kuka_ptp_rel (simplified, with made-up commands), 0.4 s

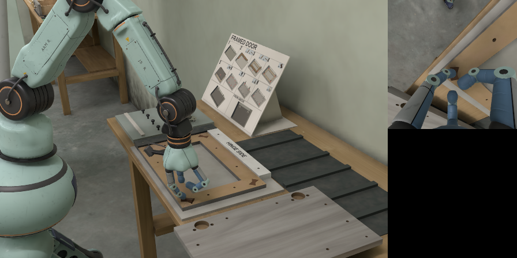R joints 46 29 112 12 34 -70, 296 -329 26, 0 1 -100, 97 25 0, 9, tips 0 0 147, 16 9 108, -16 9 108. Torso joints 255. Base. Camera -71 -1340 699, 34 84 -41, 92 -40 -5

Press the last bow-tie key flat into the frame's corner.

PTP_REL {A1 -0.05, A2 0.19, A3 -0.01, A4 0.04, A5 -0.19, A6 -0.01}
GRIP(10.2)
